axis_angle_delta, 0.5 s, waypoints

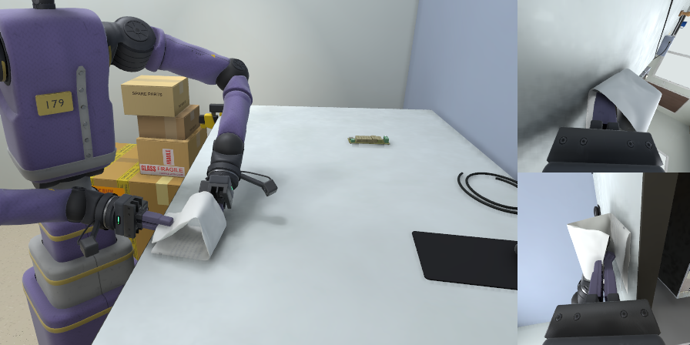R 331 65 783, 79 60 -11, -9 -7 -99, 2. L 372 146 766, 53 -60 -59, 39 -45 81, 0. Camera 943 -249 1176, -69 61 -40, 66 75 1

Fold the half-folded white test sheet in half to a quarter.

right position: 0.2 0.1 -0.1; gripper: 0.0
left position: 0.0 -0.1 -0.2; rotation: 0.42 0.90 -0.09 0.4; gripper: 0.0
